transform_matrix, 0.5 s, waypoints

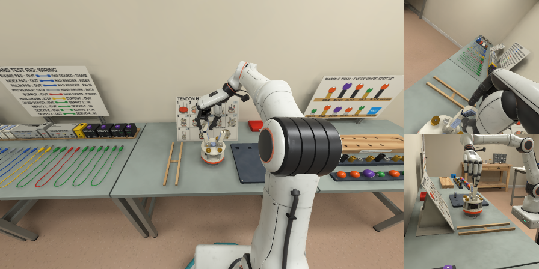R 597 146 219, 0 10 -100, -4 99 10, 16, tips 22 40 176, 21 94 179, 9 61 104, -14 58 92, -30 55 84. Base. Camera 28 158 620, 78 1 -62, 1 -100 0
matrix: -0.999 -0.039 0.003 0.597 -0.038 0.994 0.099 0.146 -0.006 0.099 -0.995 0.219; gripper: 0.016; thumb: 0.022 0.040 0.176; index: 0.021 0.094 0.179; middle: 0.009 0.061 0.104; ring: -0.014 0.058 0.092; little: -0.030 0.055 0.084
base: 0.000 0.000 0.000

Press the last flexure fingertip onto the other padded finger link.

matrix: -1.000 0.013 0.008 0.597 0.014 0.995 0.098 0.135 -0.006 0.098 -0.995 0.270; thumb: 0.021 0.040 0.176; index: 0.021 0.092 0.179; middle: 0.008 0.062 0.105; ring: -0.014 0.057 0.093; little: -0.030 0.056 0.085
